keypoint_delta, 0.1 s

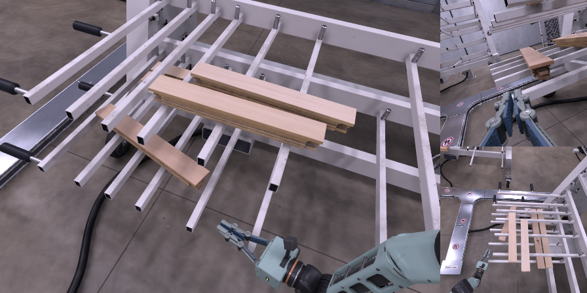R 63 699 325, -80 13 59, 59 0 81, 5. Camera 744, 5 75 66, 100 -7 0

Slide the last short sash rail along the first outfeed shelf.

R495497539479503472521503529
